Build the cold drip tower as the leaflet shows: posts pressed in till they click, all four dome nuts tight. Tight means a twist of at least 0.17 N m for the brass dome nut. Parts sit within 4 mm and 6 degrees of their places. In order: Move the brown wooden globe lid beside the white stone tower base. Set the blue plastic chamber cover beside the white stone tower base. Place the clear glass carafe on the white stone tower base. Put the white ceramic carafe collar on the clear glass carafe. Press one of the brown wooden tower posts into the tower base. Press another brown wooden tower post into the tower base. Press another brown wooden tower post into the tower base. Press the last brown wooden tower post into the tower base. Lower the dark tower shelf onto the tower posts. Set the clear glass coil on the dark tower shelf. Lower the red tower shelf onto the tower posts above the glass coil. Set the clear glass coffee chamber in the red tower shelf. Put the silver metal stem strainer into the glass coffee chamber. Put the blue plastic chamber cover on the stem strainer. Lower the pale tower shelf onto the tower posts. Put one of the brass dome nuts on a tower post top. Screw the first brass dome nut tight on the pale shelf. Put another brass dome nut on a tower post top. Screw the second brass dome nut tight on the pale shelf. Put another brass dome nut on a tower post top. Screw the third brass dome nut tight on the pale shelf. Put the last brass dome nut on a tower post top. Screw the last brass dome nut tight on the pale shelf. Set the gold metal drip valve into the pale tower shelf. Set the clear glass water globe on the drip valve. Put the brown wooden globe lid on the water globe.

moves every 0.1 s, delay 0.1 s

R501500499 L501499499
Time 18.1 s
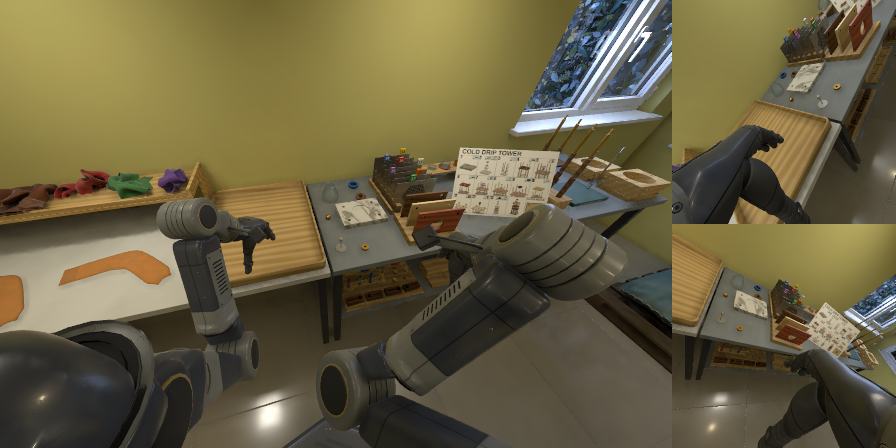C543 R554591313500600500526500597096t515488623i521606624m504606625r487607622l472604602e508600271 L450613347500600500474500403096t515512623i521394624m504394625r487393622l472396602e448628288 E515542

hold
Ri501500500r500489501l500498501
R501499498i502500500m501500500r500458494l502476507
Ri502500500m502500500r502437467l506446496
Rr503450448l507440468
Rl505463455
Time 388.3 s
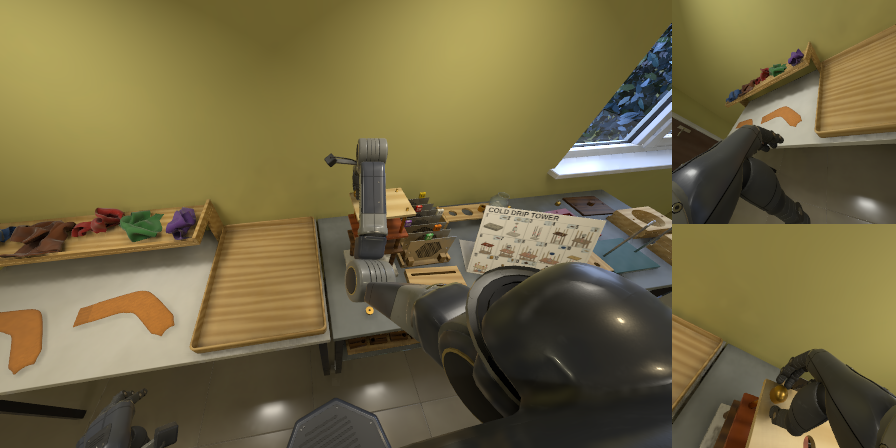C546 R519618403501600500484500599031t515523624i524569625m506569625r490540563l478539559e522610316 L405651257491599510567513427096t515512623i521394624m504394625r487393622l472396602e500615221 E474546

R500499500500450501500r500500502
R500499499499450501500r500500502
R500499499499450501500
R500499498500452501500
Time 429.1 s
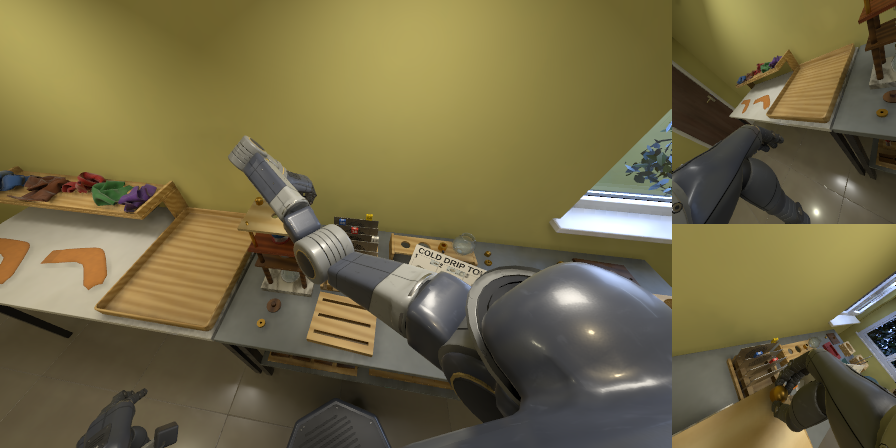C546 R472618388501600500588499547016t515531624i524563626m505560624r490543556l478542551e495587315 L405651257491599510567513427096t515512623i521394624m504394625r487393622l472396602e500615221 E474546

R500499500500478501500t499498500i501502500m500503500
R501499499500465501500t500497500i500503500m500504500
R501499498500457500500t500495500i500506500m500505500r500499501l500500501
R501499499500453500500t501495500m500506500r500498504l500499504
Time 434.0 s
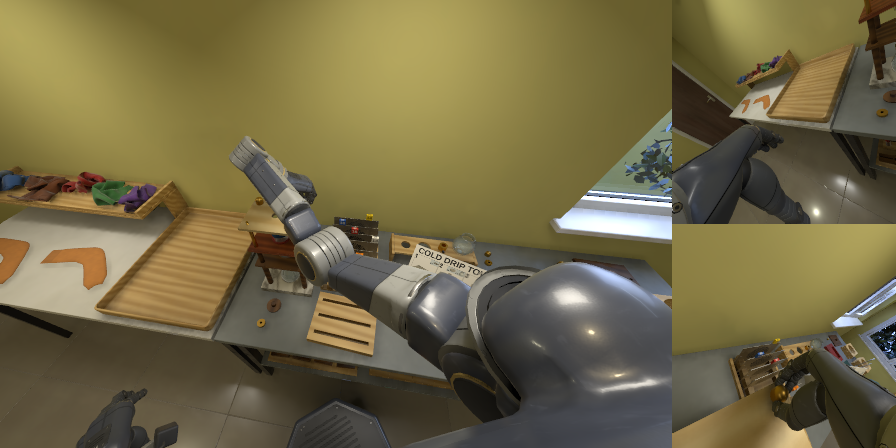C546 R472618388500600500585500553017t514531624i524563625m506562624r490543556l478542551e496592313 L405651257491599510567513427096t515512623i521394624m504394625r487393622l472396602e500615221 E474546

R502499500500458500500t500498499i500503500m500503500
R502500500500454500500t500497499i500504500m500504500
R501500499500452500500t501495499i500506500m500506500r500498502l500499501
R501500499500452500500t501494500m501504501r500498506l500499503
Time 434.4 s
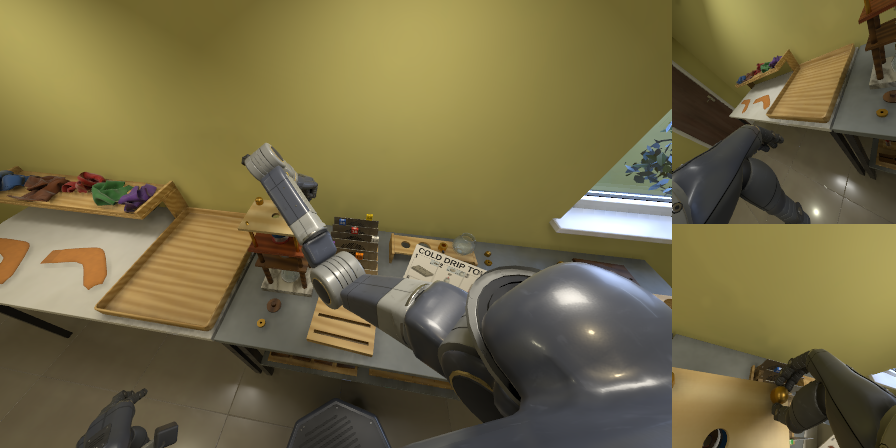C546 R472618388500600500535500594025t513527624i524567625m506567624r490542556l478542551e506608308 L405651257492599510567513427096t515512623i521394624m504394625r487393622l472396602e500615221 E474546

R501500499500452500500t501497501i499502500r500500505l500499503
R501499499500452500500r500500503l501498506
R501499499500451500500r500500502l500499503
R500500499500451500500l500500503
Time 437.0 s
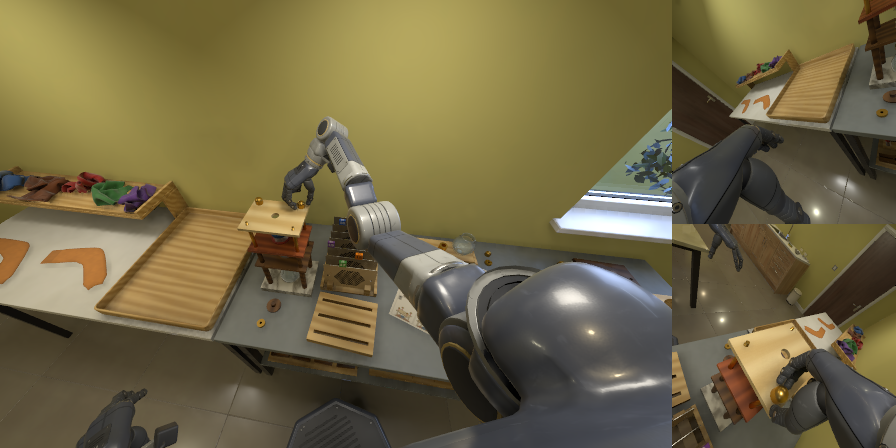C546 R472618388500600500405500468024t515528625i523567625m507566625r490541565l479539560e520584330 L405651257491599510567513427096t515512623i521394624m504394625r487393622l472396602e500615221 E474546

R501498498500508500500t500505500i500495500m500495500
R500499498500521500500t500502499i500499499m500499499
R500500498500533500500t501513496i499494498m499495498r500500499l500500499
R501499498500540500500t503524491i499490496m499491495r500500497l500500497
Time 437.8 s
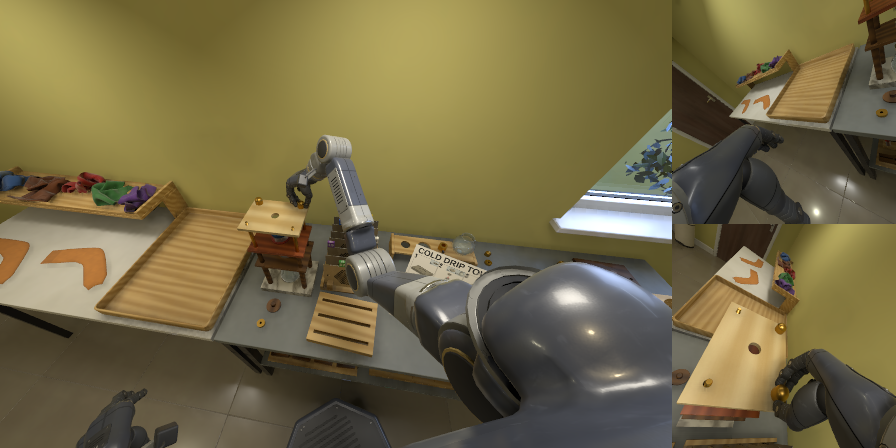C546 R472618388500600500423500564016t514532623i524563625m506563625r490541561l479540556e518610315 L405651257491599510567513427096t515512623i521394624m504394625r487393622l472396602e500615221 E474546

R499499499500547499500t505527489r500500497l500500498
R500499499500547499500
R500499500500548500500t505525490i498487496m500488495r500501497l500500498
R500499500500548499500t505524491i498488496l500501498
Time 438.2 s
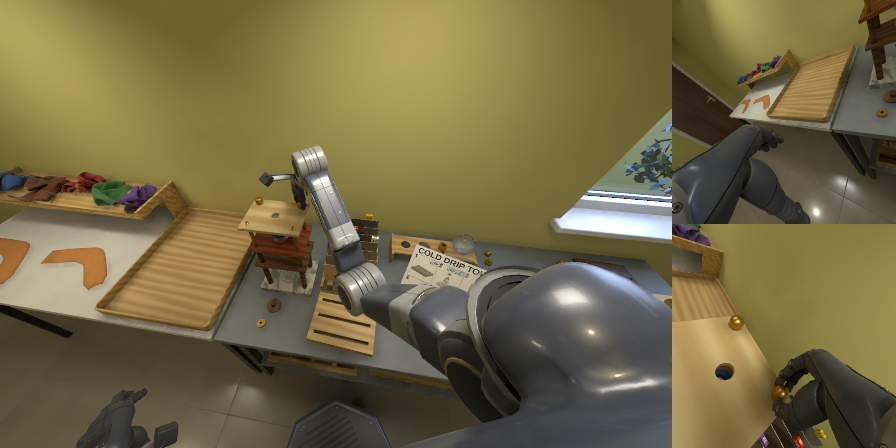C546 R472618388499600500485500599016t514532624i524563625m506562624r490541558l479540553e513612309 L405651257491599510567513427096t515512623i521394624m504394625r487393622l472396602e500615221 E474546

R500499500500548499500t505523491i498489496m500489495
R500499500500548499500t505522492m499490496r500501499l500501499
R500499500500548499500t506521493i497490497r500501499l500501499
R501499500500546499500
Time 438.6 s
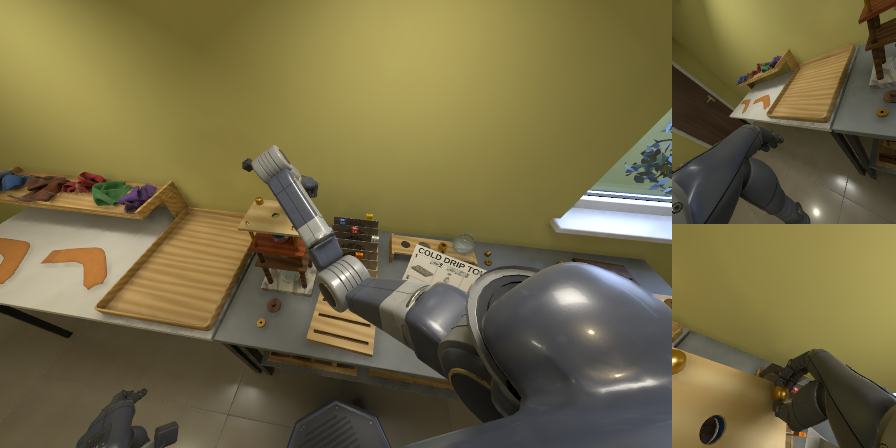C546 R472618388500600501555500583016t514532624i524562625m506562624r490542557l478541552e502602311 L405651257491599510567513427096t515512623i521394624m504394625r487393622l472396602e500615221 E474546

R501499499500543500500r499501499
R501499499499536500500t505521493i498491497m500492497
R501498499499519499500
Rt504519493
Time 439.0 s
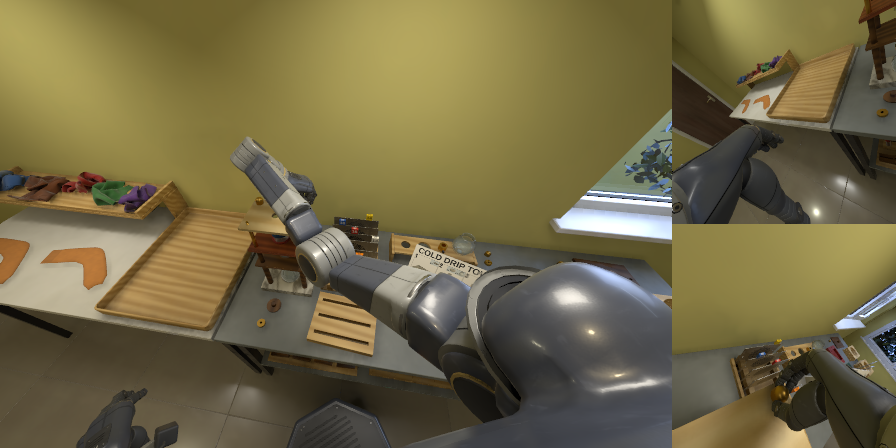C546 R472618388500600500588500547016t515532624i523563625m505562625r489543556l478542551e495587315 L405651257491599510567513427096t515512623i521394624m504394625r487393622l472396602e500615221 E474546

R502499499500501500500t503514496i499493498m501495498
hold
hold
R501499499500498500500t502510497i499495499m500496499
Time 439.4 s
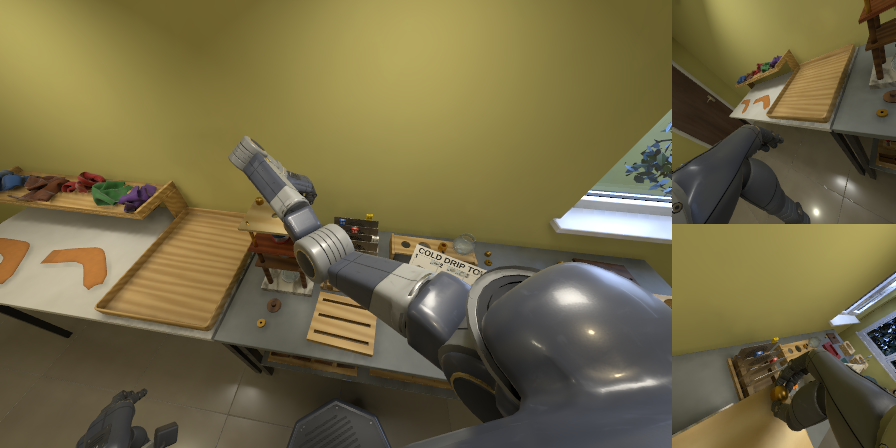C546 R472618388500600500589499546017t515531624i524563625m506562625r489543556l478542551e495587315 L405651257491599510567513427096t515512623i521394624m504394625r487393622l472396602e500615221 E474546

R501499499500494500500t500503500i500499500m500499500
R501499500500481500500t500499500i500501500m500501500
R502499500500467500500t500498500i500502500m500502500
R502500499500458500500t500497499i500504499m500503499
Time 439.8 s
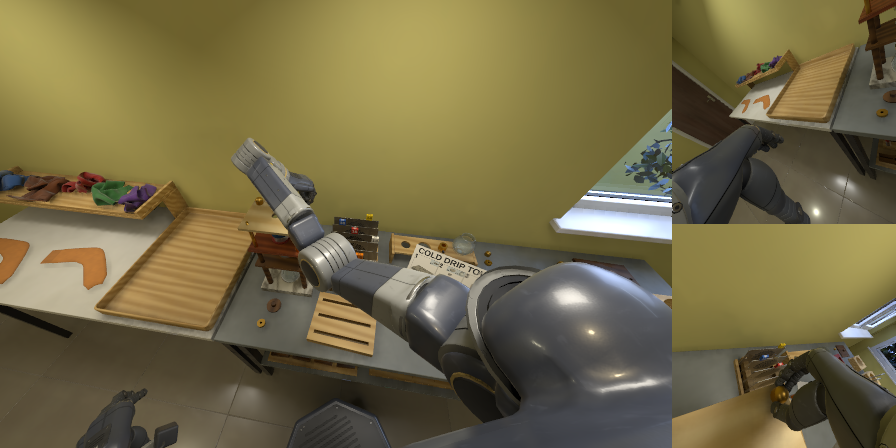C546 R472618388500600500572499570021t516528625i524564625m506563625r489543556l478542551e499597312 L405651257492599510567513427096t515512623i521394624m504394625r487393622l472396602e500615221 E474546

R502500499499454500500t499496499i500506500m500505500r500500501l500500501
R501500499500453500500t499496500i500504500m500505500r500498504
R501499499500452500500t500497500r500499503l501498505
R501499499500451500500i500501500m500502500r500498506l501499503
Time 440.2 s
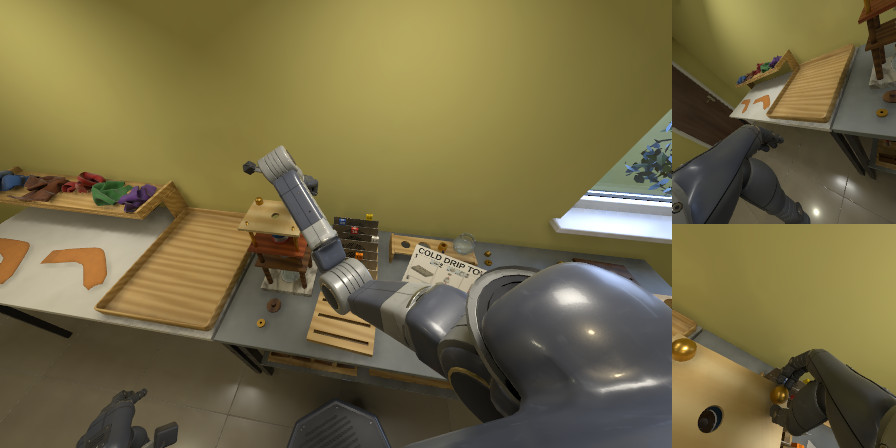C546 R472618388500600500508500600030t515524624i524569625m506569625r490541559l478541553e509610309 L405651257491599510567513427096t515512623i521394624m504394625r487393622l472396602e500615221 E474546

R501499499500452500500l501497504
R501500499500452500500r500500504l501498503
R500500499499452500500r500500502
R500500500499452501500r500500502l500500502
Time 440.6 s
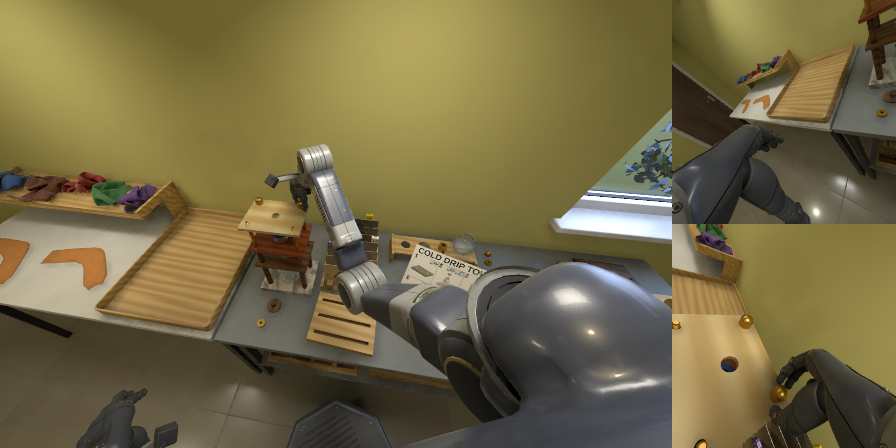C546 R472618388501600500439500579031t515524624i524570625m506570625r490540564l479538558e516611312 L405651257491599510567513427096t515512623i521394624m504394625r487393622l472396602e500615221 E474546

R500499500499451501500r500500502
R500499499499451500500l500501501
R500499498500452500500
R500499498500455501500
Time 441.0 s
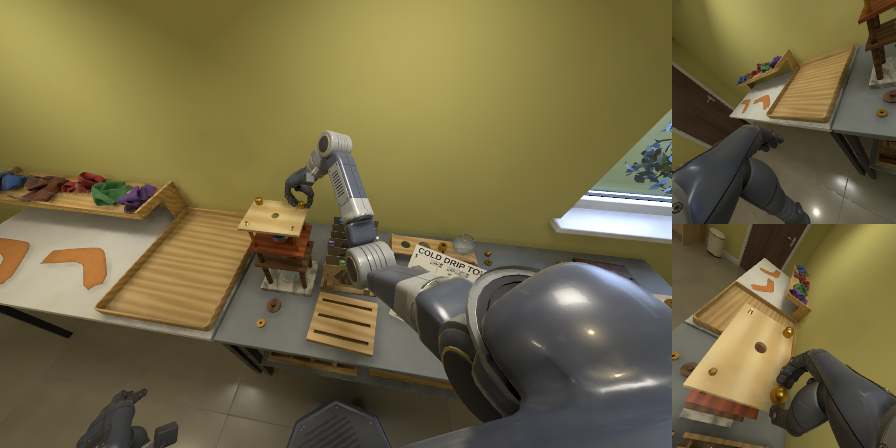C546 R472618388501600501401501517031t515524624i524570625m506570625r490540566l478539559e520601322 L405651257491599510567513427096t515512623i521394624m504394625r487393622l472396602e500615221 E474546

R500499498499460501500
R501498498499465500500
R501498498500478500500
hold
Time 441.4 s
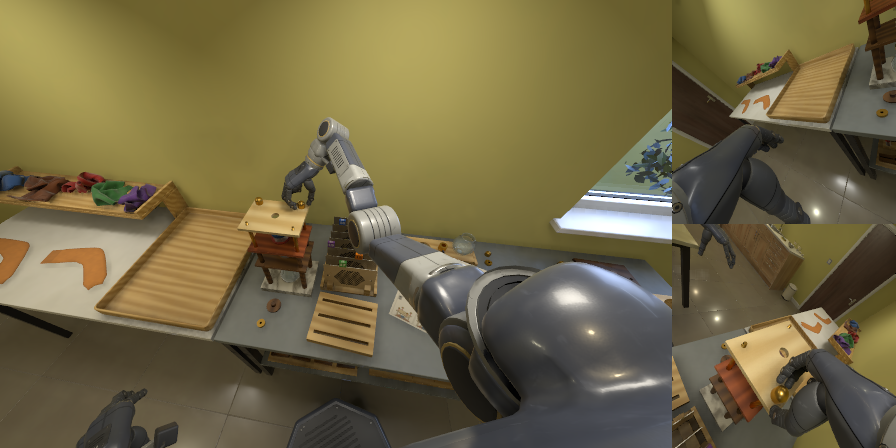C546 R472618388500600500405500467031t515524624i524570625m506570625r490541566l478539559e520584330 L405651256491599510567513427096t515512623i521394624m504394625r487393622l472396602e500615220 E474546

hold
R500499498500501500500t500502500i500498500m500497500
R500500499500502500500t500509500i500491500m500496500
R500500499500505500500i500496500m500496500
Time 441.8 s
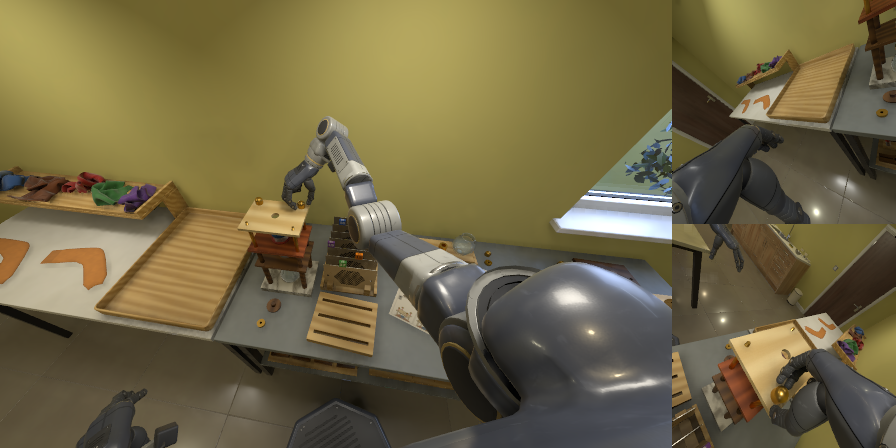C546 R472618388500600500405500468026t515526624i524567625m506567625r490541566l478539559e520584331 L405651257491599510567513427096t515512623i521394624m504394625r487393622l472396602e500615221 E474546

R500499498500509500500t500503500i500495500m500496500
R500499498501520500500t500498500i499500500m500496500
R500499498501533500500m500496500
R501499498500541500500t501507498i499496499m500498499
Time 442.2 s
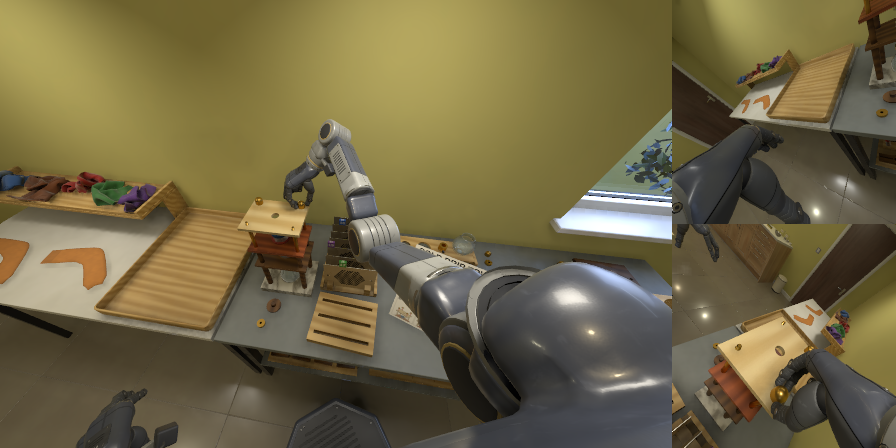C546 R472618388500600501400500498021t515528624i523565625m506563625r490541566l478539559e521596325 L405651256491599510567513427096t515512623i521394624m504394625r487393622l472396602e500615220 E474546

R501500498500545500500t502519494i499491497m500494497r500500497l500501498e494534475
R500500498500547500500t503529489i498486495m500488494l501500497
R500499499500548500500t503528489i498486495m499487494r500500497l501501497
R500499499500547500500i498486495m499486494r500500497l501501498
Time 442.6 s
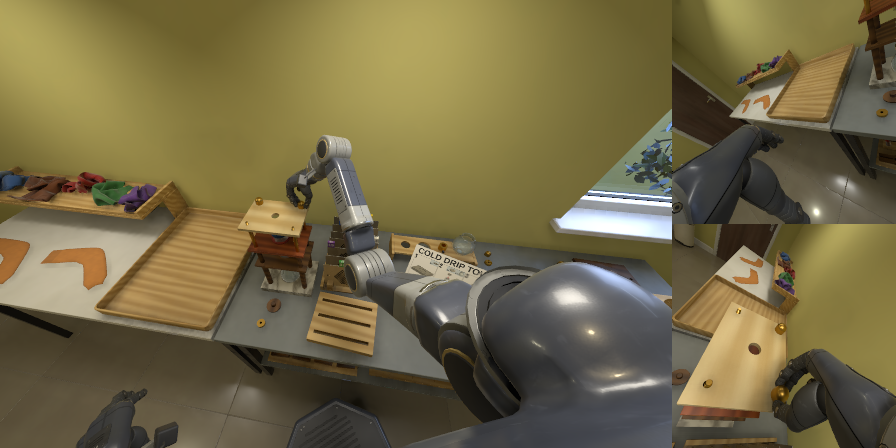C546 R472618388500600500423500564016t514532623i524563625m506563624r490540563l479539556e518609314 L405651257491599510567513427096t515512623i521394624m504394625r487393622l472396602e500615221 E474546

R500499499500547500500l501501498
R500499500500548500500r500500497l500500498
R500499500500548500500m501488495l500500498
R500499499500548499500t505525490m501490495r500501497l500500498
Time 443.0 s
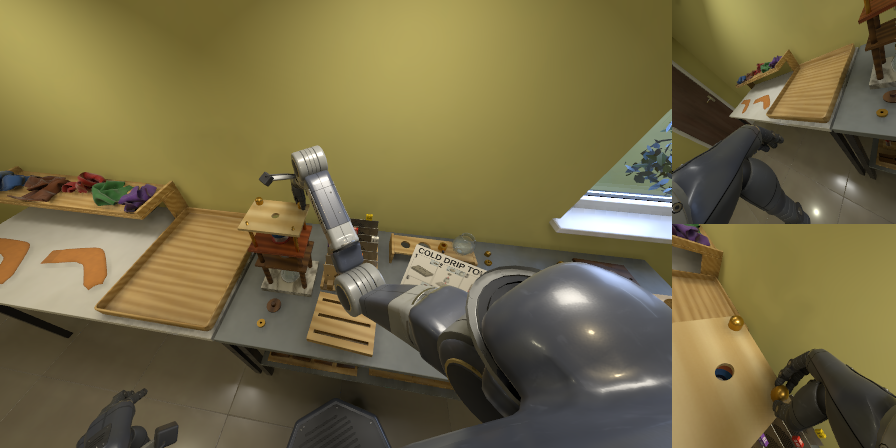C546 R472618388499600500485500599015t514532623i524562625m505561624r490541560l479540554e512612309 L405651257491599510567513427096t515512623i521394624m504394625r487393622l472396602e500615221 E474546

R500499499500548499500t504524491i497487496r500501497l500501498
R500499500500548500500t504523492i497488496l500501498
R501499500500548500500t504522492m500491496r500501498
R501499500500546500500t505521492i497489496l500501499
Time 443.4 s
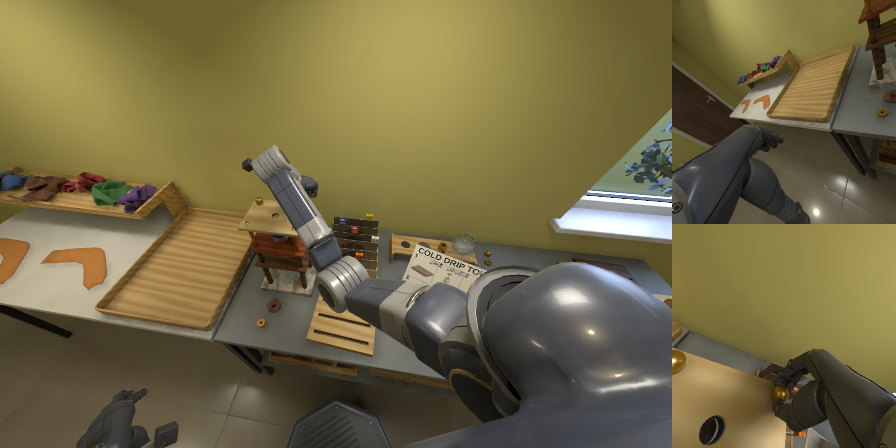C546 R472618388500600501555500583015t514532624i524562625m506562624r490542557l478541551e502603310 L405651257491599510567513427096t515512623i521394624m504394625r487393622l472396602e500615221 E474546

R501499500499542500500t505521493m500492497r500501499
R501499499499535500500t505520493i498490497r500501499
R502499499500520500500
R502499499
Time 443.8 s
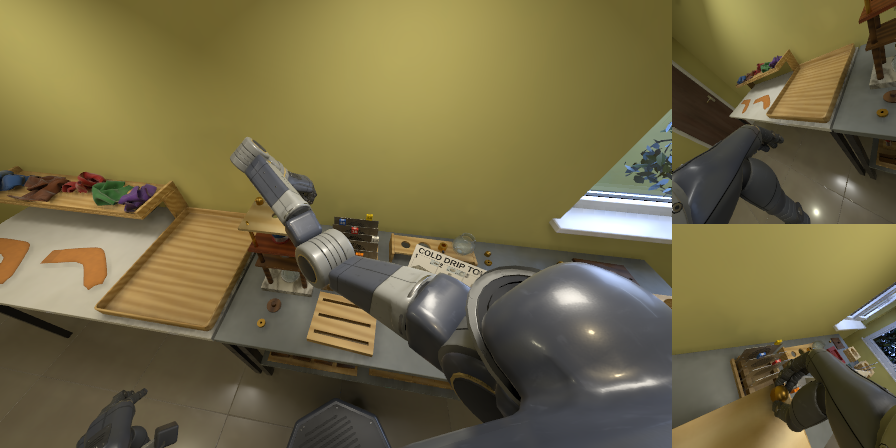C546 R472618388500600501588499547015t514532624i525562625m506562624r490543556l478542551e495588314 L405651257491599510567513427096t515512623i521394624m504394625r487393622l472396602e500615221 E474546

R502499499499501500500
Rt505519493m500493496
Rt504519494m500493497
Rt503513496i498493498m500495498
